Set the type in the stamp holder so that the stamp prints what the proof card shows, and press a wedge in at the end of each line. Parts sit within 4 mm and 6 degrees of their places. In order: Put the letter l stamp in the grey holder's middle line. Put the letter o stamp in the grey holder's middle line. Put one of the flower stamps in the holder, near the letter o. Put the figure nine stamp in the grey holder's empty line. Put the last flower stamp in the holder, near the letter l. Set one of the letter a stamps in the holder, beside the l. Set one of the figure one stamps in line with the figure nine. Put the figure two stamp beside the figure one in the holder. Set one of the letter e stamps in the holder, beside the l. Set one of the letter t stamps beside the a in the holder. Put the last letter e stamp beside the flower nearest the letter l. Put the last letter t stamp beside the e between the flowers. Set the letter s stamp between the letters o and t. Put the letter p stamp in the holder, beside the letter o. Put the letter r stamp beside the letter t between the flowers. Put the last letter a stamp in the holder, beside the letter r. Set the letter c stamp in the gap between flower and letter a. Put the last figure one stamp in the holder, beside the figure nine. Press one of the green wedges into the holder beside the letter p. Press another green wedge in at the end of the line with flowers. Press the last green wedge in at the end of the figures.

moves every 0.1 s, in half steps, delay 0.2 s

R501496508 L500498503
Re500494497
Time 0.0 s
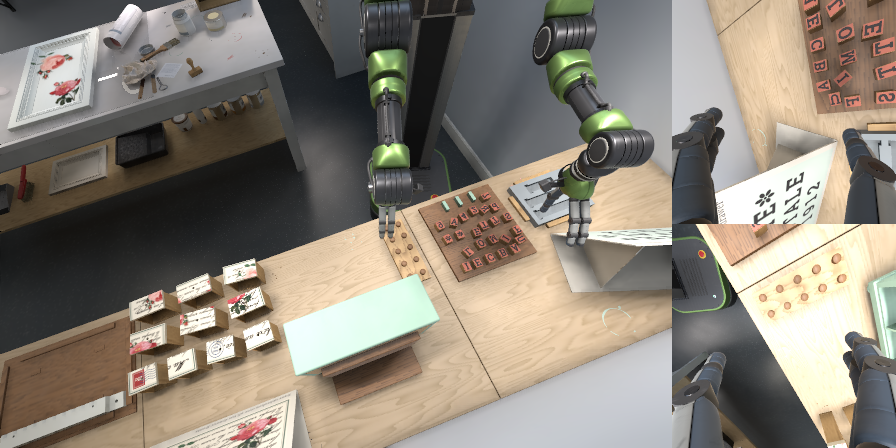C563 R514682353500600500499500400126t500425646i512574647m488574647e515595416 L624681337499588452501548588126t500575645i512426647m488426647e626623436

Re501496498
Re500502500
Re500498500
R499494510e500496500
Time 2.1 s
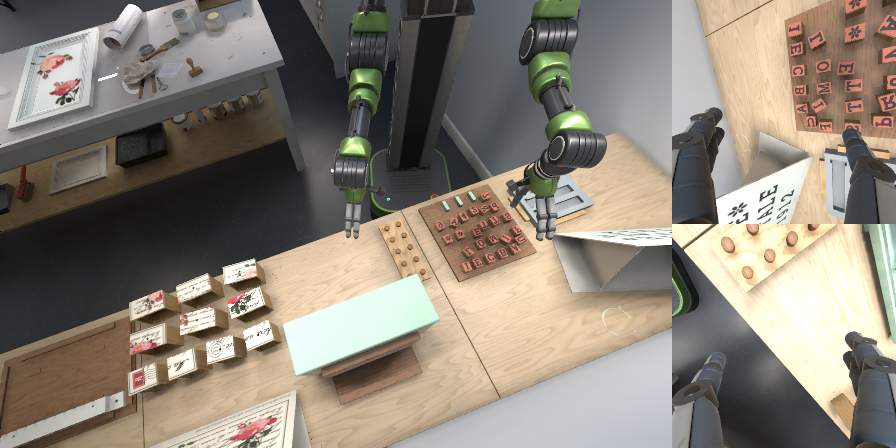C563 R490700361495596472482472406126t500425646i512574647m488574647e505630447 L607687345505589455489545589126t500575645i512426647m488426647e617627441

R433498604467520508500 L429520537504486501500
R443484611468520510500 L431522538504486501500
R452472616468520513500 L435520537504484501500
R460458618470520514500 L436520535504486501500
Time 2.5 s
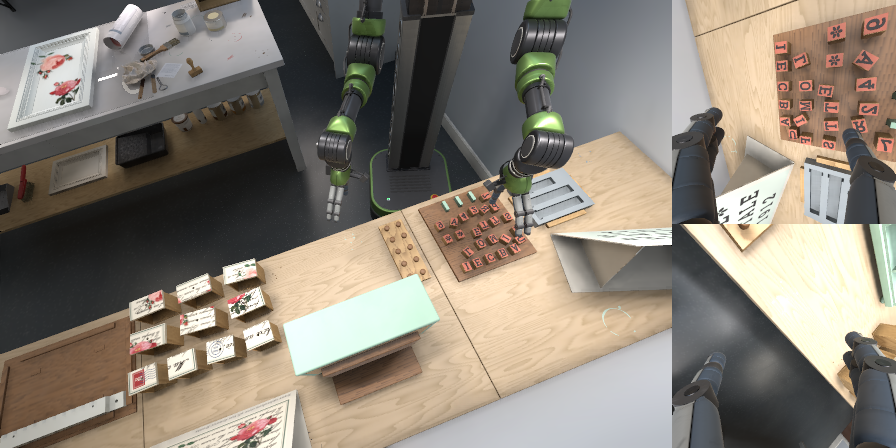C563 R478702376487589456474454415126t500425646i512574647m488574647e506642471 L596690351508590458482543589126t500575645i512426647m488426647e613628443

R467448616471518512500 L439518532504486501500
R477440611474516512500 L443516530503488503500
R483436606475516511500 L446514527503488503500
R491436597478514510500 L451512524503490503500
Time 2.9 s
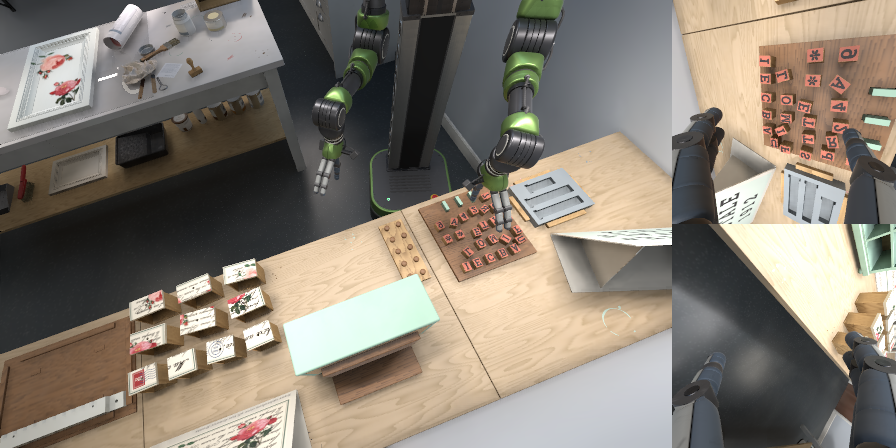C563 R470695394476579444469439427126t500425646i512574647m488574647e513647494 L585693356512591461474540588126t500575645i512426647m488426647e609628445

R495438587481512510500 L458512522504490501500
R497446571485510508500 L466510518
R499454557488508508500 L473508516502494501500
R500468537
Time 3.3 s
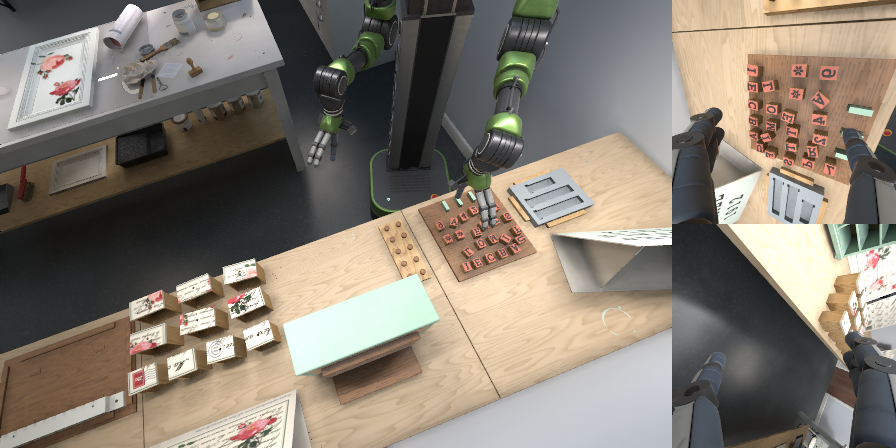C563 R468685409468571437468429437126t500425646i512574647m488574647e520647510 L577696360513592464469539587126t500575645i512426647m488426647e605627445

hold
R501492508499502502500
hold
hold
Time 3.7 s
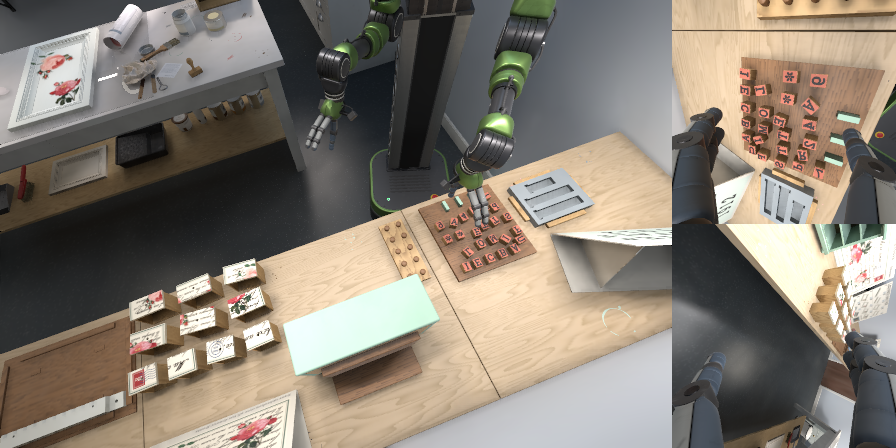C563 R468681414464567435468426441126t500425646i512574647m488574647e523647514 L575696361514592464467538586126t500575645i512426647m488426647e605627445

L500498503
hold
hold
R503498505 L502496504
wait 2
L502498504
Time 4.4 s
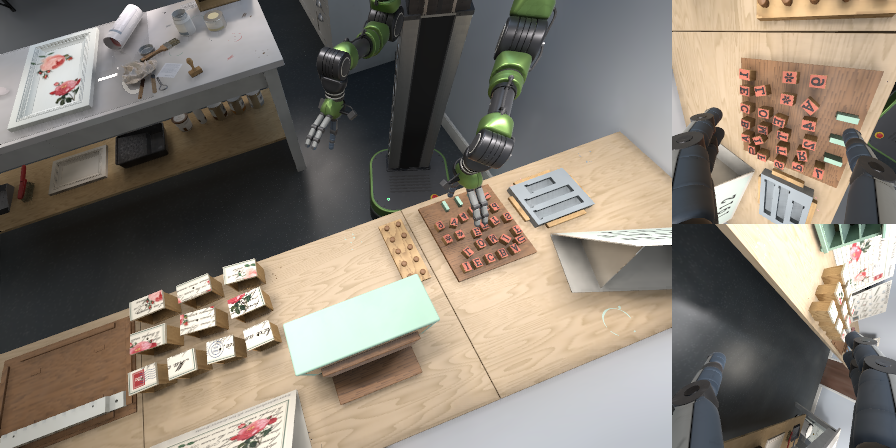C563 R468680414464567435468426441126t500425646i512574647m488574647e523646514 L574696361513592464467538586126t500575645i512426647m488426647e605628446

hold
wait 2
R495498506500502500500 L504498501498506499500t500497501i500502501m500502501
R488496511500504500500 L507498501498512499500t500492503i500506502m500506502
R479496516500508500500 L514498502496522499500t500496501i500502501m500502501
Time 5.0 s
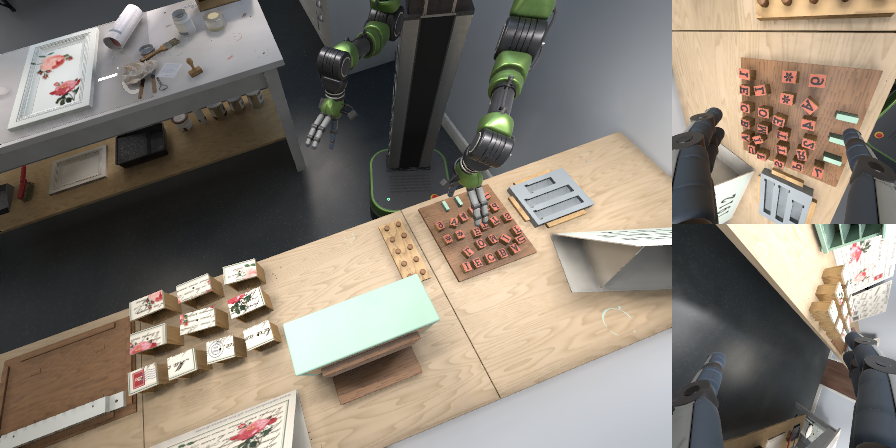C563 R468680415464567435468426441126t500425646i512574647m488574647e523646515 L574696362513592464467538586126t500575645i512426647m488426647e605628446

R473496519500512500500 L518498500494530498500t500492503i500507502m500507502
R465496526499514502500 L524500499493538499500t500501498i500500499m500500499
R460496529499516502500 L527500499493542499500t500496498i500505499m500505499
R455496535499518502500 L530500499493544499500t500500499i500499499m500499499
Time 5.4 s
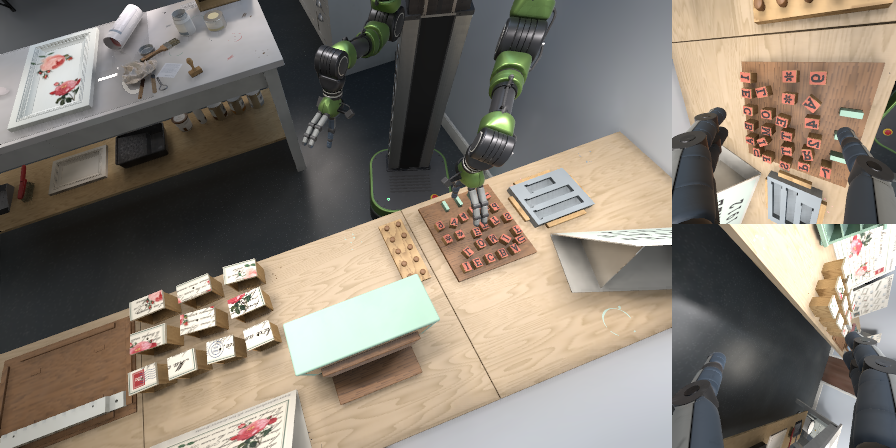C563 R464680417461567437465426443126t500425646i512574647m488574647e524646514 L576696361510592461478540589119t500568648i512431648m488431648e606630448

R451494540499520502500 L529498496493546499500t500491502i500507501m500507501
R446494546499522502500 L528498498494546500500t500497499i500504499m500504499
R443494549500522500500 L528498498496546499500t500493499i500509499m500509499
R440494552500524500500 L530498499497546500500t500494498i500508499m500508499
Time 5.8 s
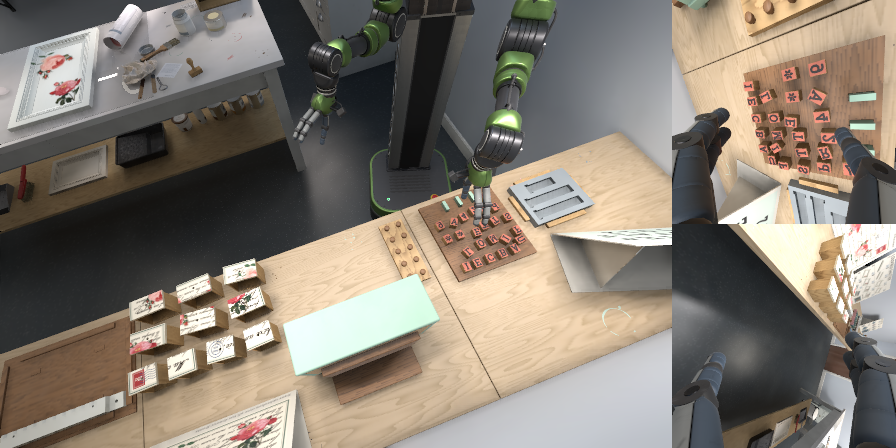C563 R457680422455567440460425447126t500425646i512574647m488574647e526646514 L580696360500590456500544590110t500563648i512435648m488435648e609632451

R439494556499524502500 L530498499498546499500t500497500i500502500m500502500
R440496562499526502500 L528498498500546500500t500487501i500510501m500510501
R440496565499526502500 L529498496501546498500t500495500i500506500m500506500
R442494566499526502500 L529498496504546498500i500499499m500499499
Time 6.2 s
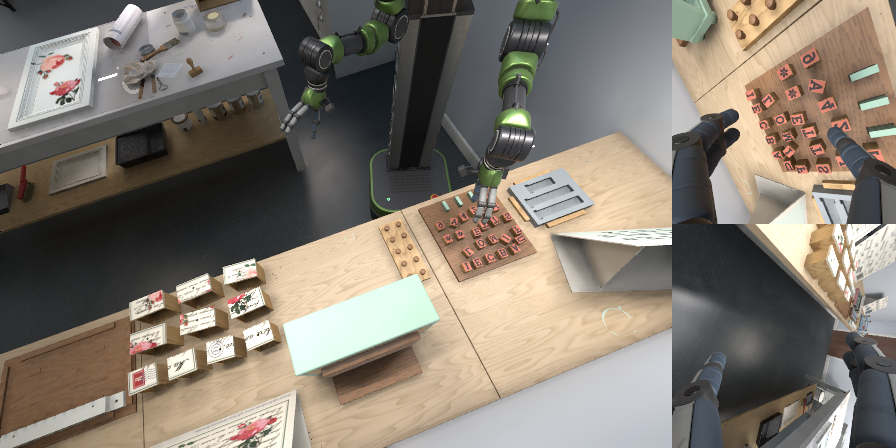C563 R447679430448566446454425453126t500425646i512574647m488574647e527646512 L584696360488589457523545586097t500557646i512443647m488443647e612633452

R444492566500526503500 L528498495505546497500t500495499i500504499m500504499
R448492568500526503500 L528496495507546495500t500499499i500502499m500502499
R452492569500526503500 L527496496508544494500t500494500i500511500m500511500
R455494572499526502500 L527496496509544492500t500496500i500511500m500511500
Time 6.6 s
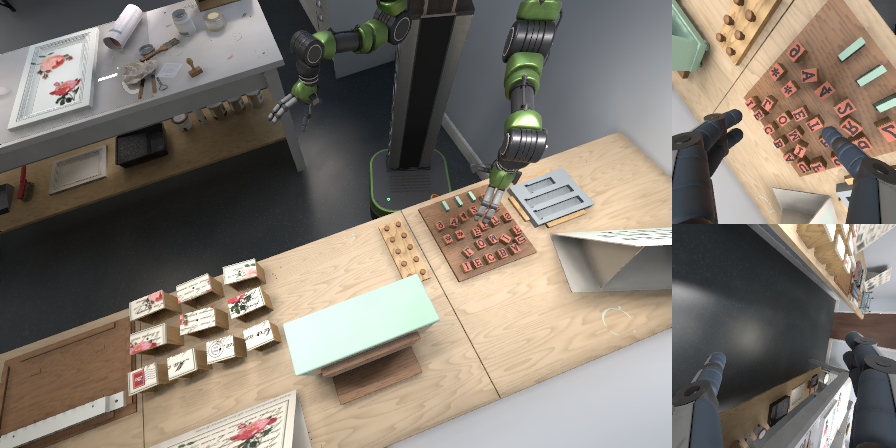C563 R437678440440566454448425460126t500425646i512574647m488574647e528646510 L588696359478590463545543578083t500549646i512449647m488449647e614632449

R458494572500524500500 L528496495509544492500t500492500i500512500m500512500
R463494571500524500500 L528498495511544491500t500497500i500502500m500502500
R466496568502522501500 L525498495509544489500t500488498i500507499m500507499
R473496563500522503500 L525498495509544486500t500495500i500505500m500505500
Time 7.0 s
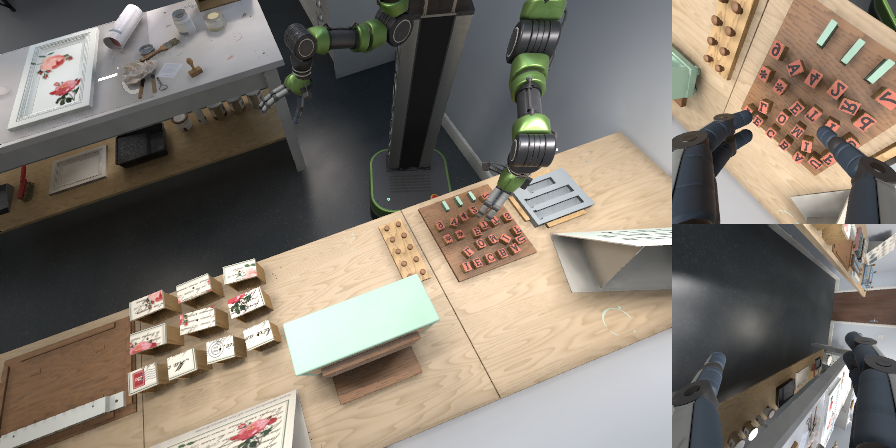C563 R430677452434565462443424468126t500425646i512574647m488574647e529646508 L592696358474593473565537567065t500543646i512461647m488461647e614629445

R475498557500520503500 L524496494509542486500t500493500
R479496553499518502500 L522496495509542486500t500495500i500505500m500505500
R481494547500514500500 L521496497507538485500t500495500i500505500m500505500
R486494538500512500500 L517496499506532487500t500495500i500505500m500505500
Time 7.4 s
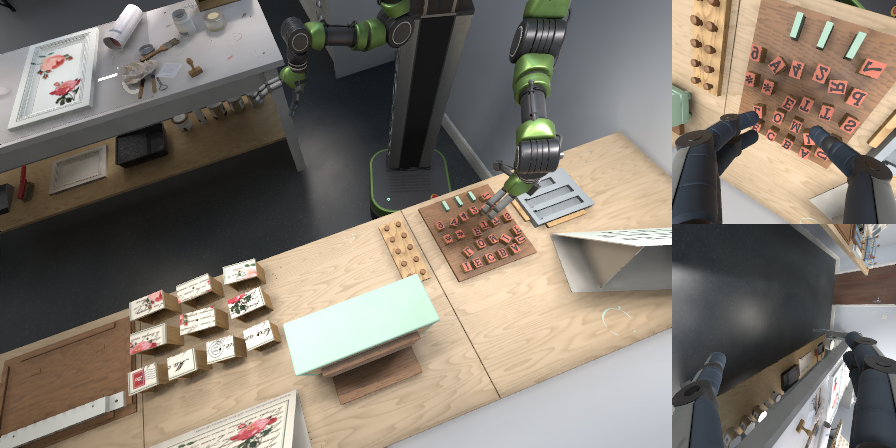C563 R425677461430565470441424474126t500425646i512574647m488574647e530646507 L596696357475596485581529551053t500535645i512465646m488465646e613626440

R490494531500510500500 L513498500503524490500t500499500i500501500m500501500
R494496519 Lt500493498i500505499m500505499
Lt500498500i500502500m500502500
R500498506 Lt500494499i500505499m500505499
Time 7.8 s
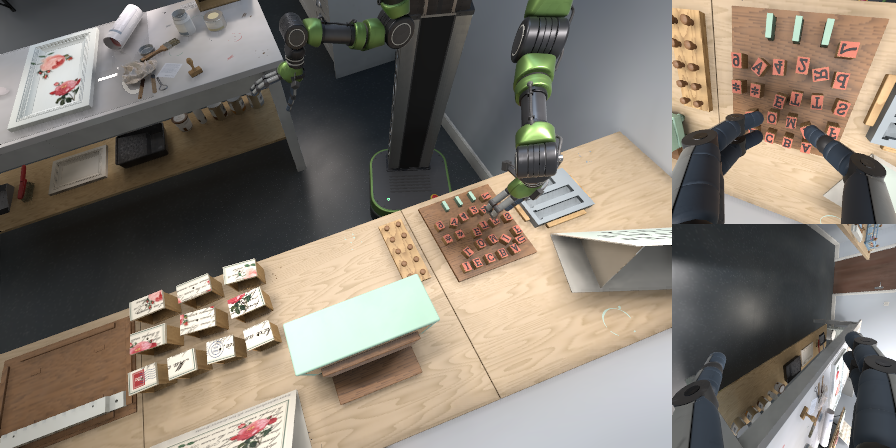C563 R422676467428565474439424478126t500425646i512574647m488574647e530646506 L598696357479598492590522537044t500531645i512470646m488470646e613624439

Lt500502501i500499501m500499501
Lt500502501i500500501m500500501
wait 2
L502498504
B501499500
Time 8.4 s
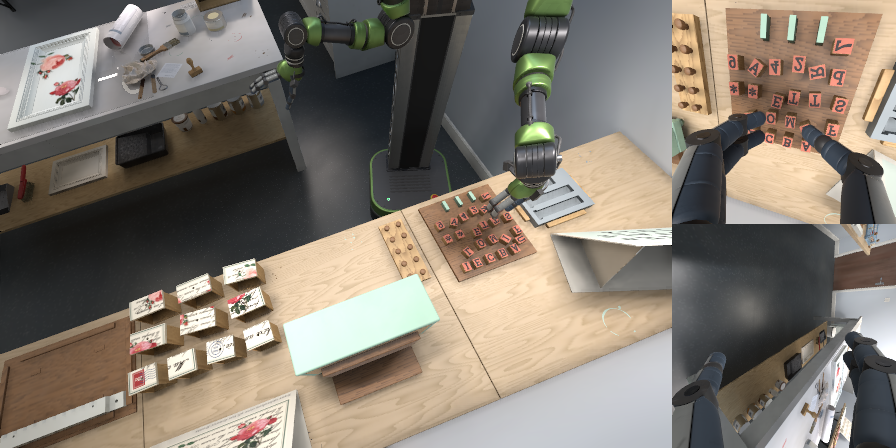C563 R422676468428565475439424479126t500425646i512574647m488574647e530646506 L599696357480598492591522535039t500529646i512472647m488472647e613624439

L503498505
L503498505 B501499500
L505498507 B502499501
B503498501
L506498505 B503497501
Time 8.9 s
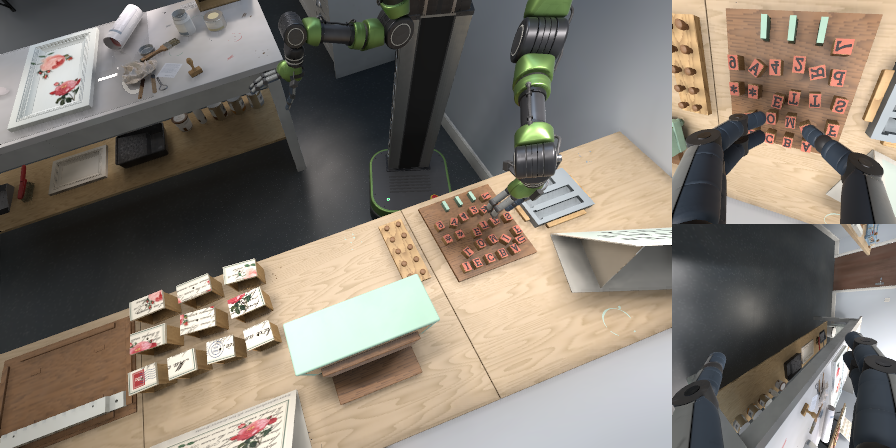C563 R421676468428565475439424479126t500425646i512574647m488574647e530646506 L598696357480598492591522535039t500529646i512472647m488472647e612625439

L506500508 B502497500
L507500511500502500500 B503497500
L507498514 B503497501
L508498512 B504497501
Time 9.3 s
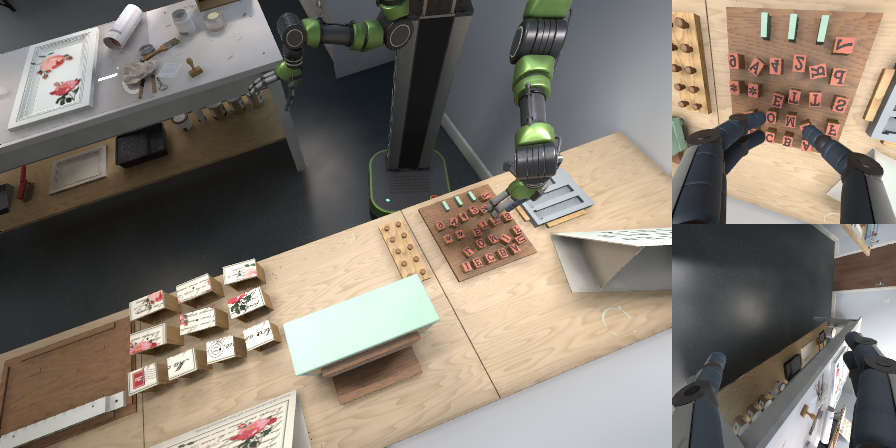C563 R421676466428565475439424479126t500425646i512574647m488574647e529646504 L598696356480598492591522535039t500529646i512472647m488472647e612626439

L509498511 B504497501
L511498512 B505496501
L510500513 B505495501
L508500515 B505495501
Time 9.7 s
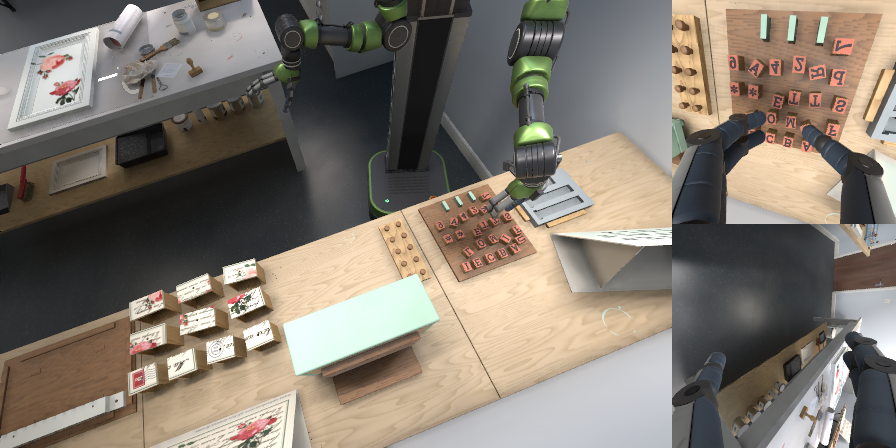C563 R419676464428565475439424479126t500425646i512574647m488574647e527646502 L599696356480598492591522535039t500529646i512472647m488472647e611627439

L510500516 B505495501
L511498517 B506495501
L513498519 B507495501
L511498517 B507495502
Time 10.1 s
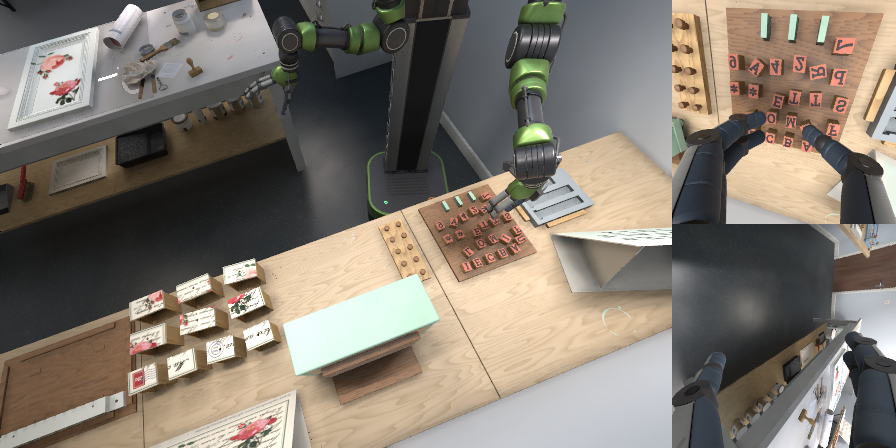C563 R417676461428565474439424478126t500425646i512574647m488574647e525646500 L598696356480598492591522535039t500529646i512472647m488472647e610629439

L514500517500502500500 B507494502
L513498519 B507493502
L513498522 B507493501
L513498522 B507493501
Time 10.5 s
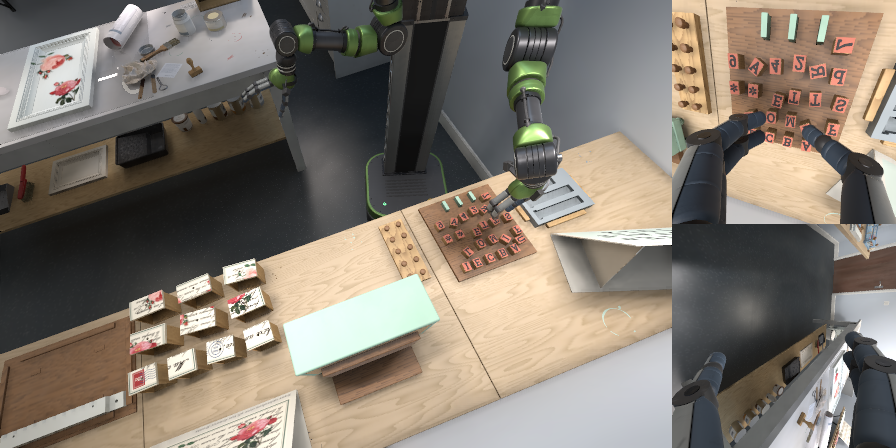C563 R415676458428565474439424478126t500425646i512574647m488574647e523646497 L599696356480598492591522535039t500529646i512472647m488472647e609631440

L513498522 B508493502
L515500523 B509493502
L516500521 B509493502
L518500523500502500500 B509492502
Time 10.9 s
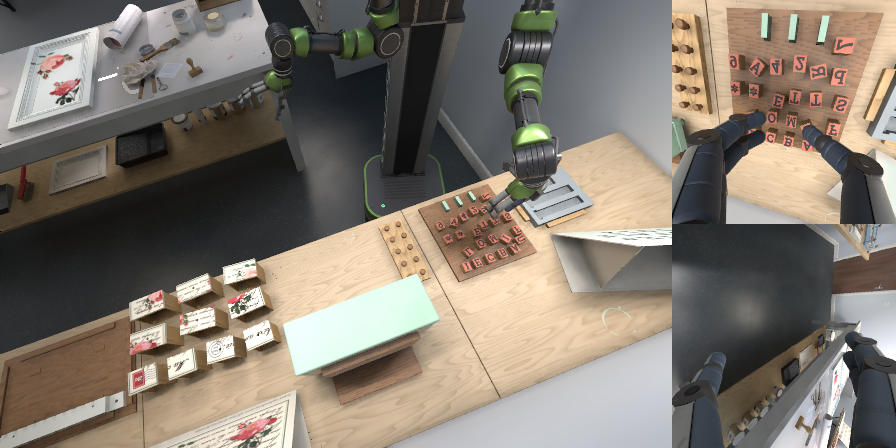C563 R412676454428565474439424478126t500425646i512574647m488574647e520646493 L598696356480598492591522535039t500529646i512472647m488472647e608634440

L518500525 B509492502
L516498527 B509492502
L516498527 B510491502
L519498527 B510491502
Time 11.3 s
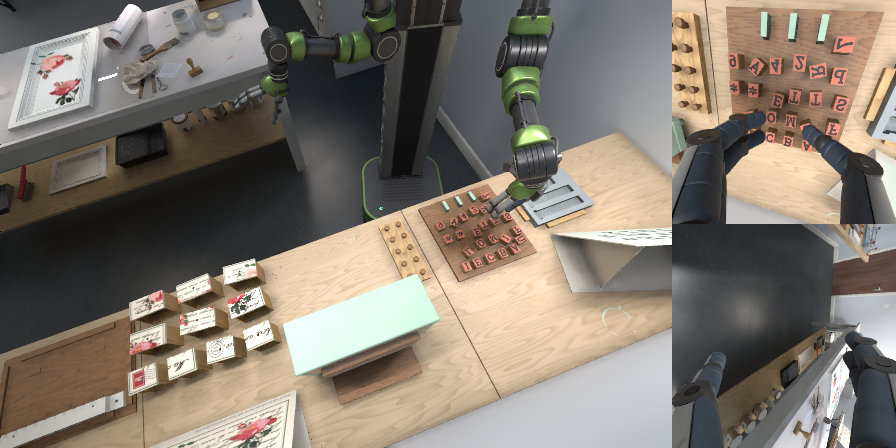C563 R410676449428565473439424478126t500425646i512574647m488574647e517646489 L598696356480598492591522535039t500529646i512472647m488472647e606636441

L518500525 B510491502
L519500527501502498500 B510491502
L521498528 B511490502
L520498530 B511490502
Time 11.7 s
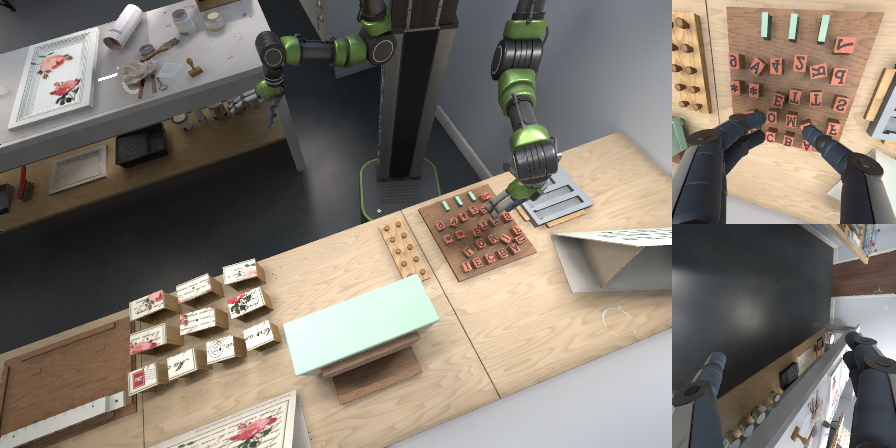C563 R406676444429565473440424477126t500425646i512574647m488574647e513646485 L598696356480598492591522535039t500529646i512472647m488472647e604638441

L520498530500502500500 B511490503
L520500530 B511490503
L521500531 B512490502
L521500531 B512490502
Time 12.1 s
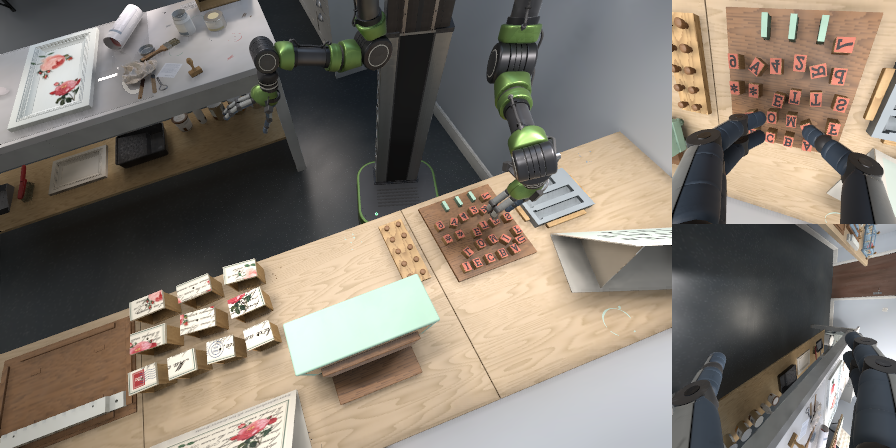C563 R403676438429565472440424477126t500425646i512574647m488574647e509646480 L598696356481598492591521535039t500529646i512472647m488472647e602640441

L521500531 B512490503
L523498532500502500500 B512489503
L523498532 B512489502
L521498534 B513489502
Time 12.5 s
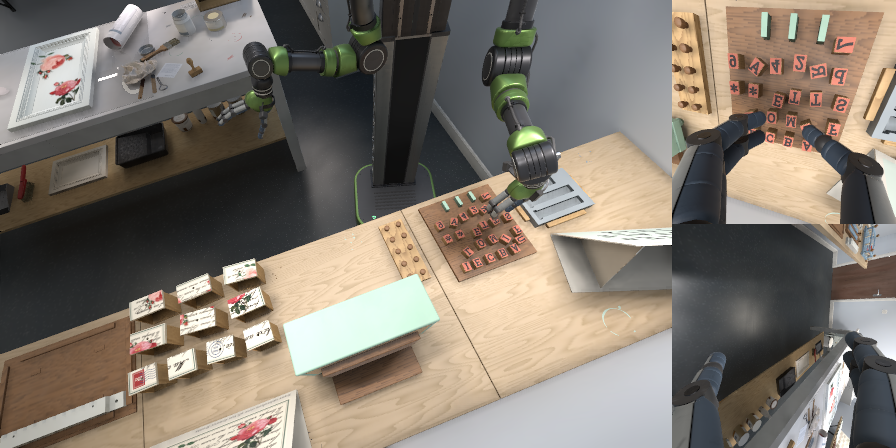C563 R399676432429565472440424476126t500425646i512574647m488574647e505646474 L598696356480598492591521535039t500529646i512472647m488472647e599642441

L521498534500502500500 B513489503
L524500533 B513489503
L524500533 B513489503
L524500533 B513489503
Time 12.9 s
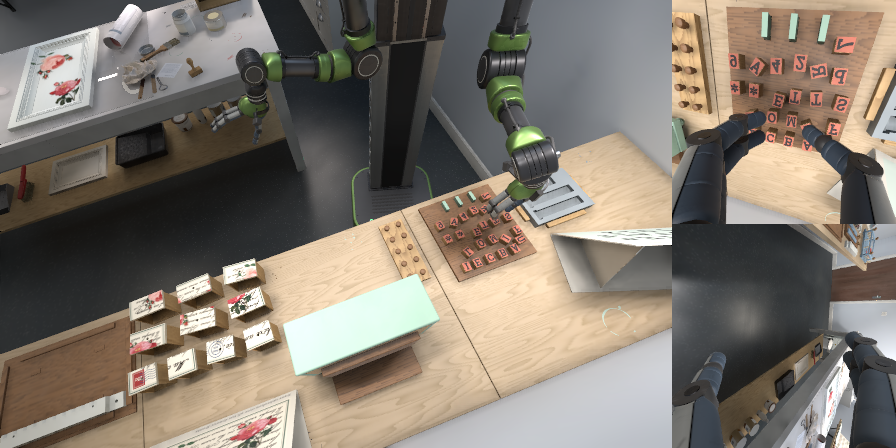C563 R395676426429565471440424476126t500425646i512574647m488574647e501646469 L598696356480598492591521535039t500529646i512472647m488472647e596644441

L523498535500502500500 B513488503
L523500535 B513488503
L523498535 B513488503
L523500535500502500500 B513488503
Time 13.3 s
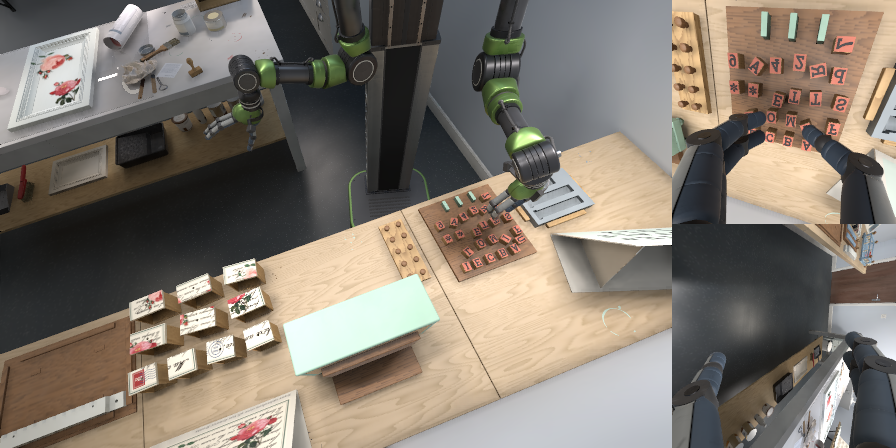C563 R391676419429565471440424475126t500425646i512574647m488574647e496646463 L598696356480598492591521535039t500529646i512472647m488472647e593645441

L524500536 B514488503
L524500536 B514488503
L526500535 B514488502
L526498535500502500500 B514488502
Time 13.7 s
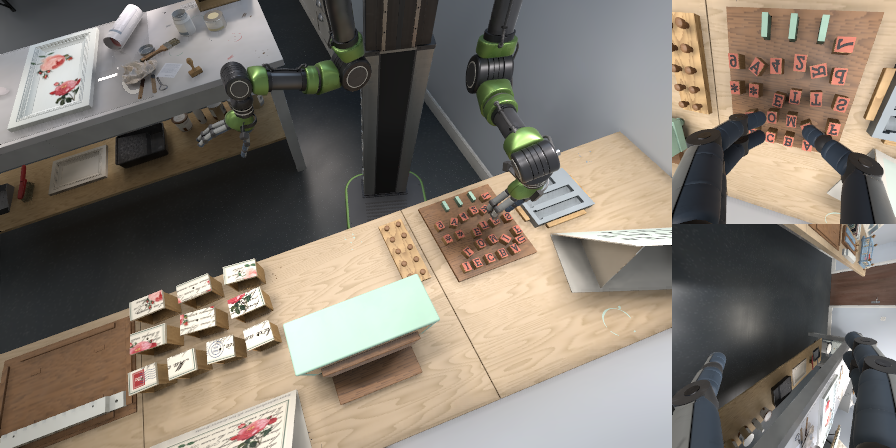C563 R387676412430565470440424475126t500425646i512574647m488574647e492646456 L598696356480598492591521535039t500529646i512472647m488472647e589646440

L524498536 B514488503
L524498536 B514488503
L524500536500502500500 B514488503
L524500536 B514488503
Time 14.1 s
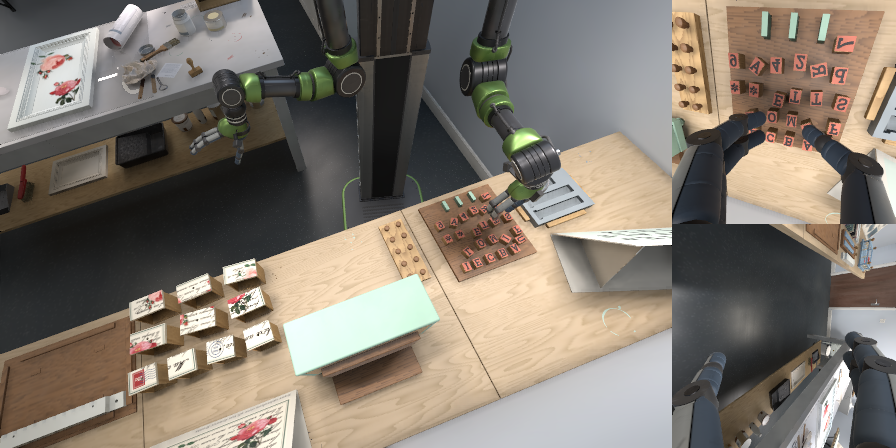C563 R382676404430565470441424474126t500425646i512574647m488574647e487646450 L598696356480598492591521535039t500529646i512472647m488472647e584647440

L524500536 B513488503
L526498538500502500500 B514487503
L524498536 B514487503
L523498538 B514488503
